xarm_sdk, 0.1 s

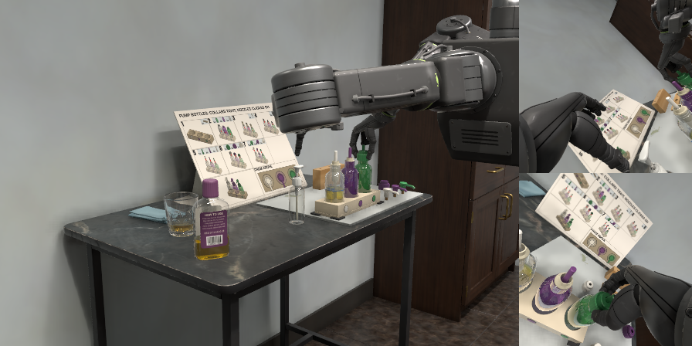R 442 -127 146, 0 0 -100, 99 -14 0, 25, tips 14 20 104, 20 58 105, 7 58 105, -8 34 53, -18 33 48. L 475 136 220, 47 -43 -77, -57 51 -64, 80, tips 13 7 104, 18 -86 105, 3 -85 106, -11 -86 103, -24 -86 87. Base. Camera -310 1153 397, 65 -73 -20, -75 -66 -1
right.set_servo_cartesian([442.2, -127.5, 145.6, 179.9, 0.0, 81.8])
right.set_gripper_position(266)
right.move_thumb(13.8, 20.3, 104.3)
right.move_index(19.7, 57.9, 105.0)
right.move_middle(6.8, 58.3, 104.8)
right.move_ring(-8.1, 33.7, 53.2)
right.move_little(-17.5, 32.8, 47.9)
left.set_servo_cartesian([475.3, 136.4, 220.3, -140.1, -0.2, -131.9])
left.set_gripper_position(843)
left.move_thumb(12.7, 6.9, 104.4)
left.move_index(18.2, -86.1, 105.3)
left.move_middle(3.5, -85.4, 105.7)
left.move_ring(-10.9, -85.5, 102.5)
left.move_little(-23.5, -85.6, 87.0)
base.move(0.0, 0.0, 0.0)

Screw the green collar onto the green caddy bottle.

right.set_servo_cartesian([441.6, -126.6, 143.4, 180.4, 0.4, 109.8])
right.set_gripper_position(110)
right.move_thumb(15.8, 49.3, 93.2)
right.move_index(17.7, 42.9, 101.0)
right.move_middle(4.8, 42.3, 99.8)
right.move_ring(-8.1, 33.7, 51.2)
right.move_little(-17.0, 33.8, 46.3)
left.set_servo_cartesian([475.5, 135.9, 220.3, -140.1, -0.2, -131.9])
left.set_gripper_position(842)
left.move_thumb(13.3, 7.2, 104.6)
left.move_index(18.1, -86.0, 105.4)
left.move_middle(3.5, -85.5, 105.7)
left.move_ring(-10.9, -85.7, 102.5)
left.move_little(-23.4, -85.7, 87.4)
base.move(0.0, -0.1, 0.0)
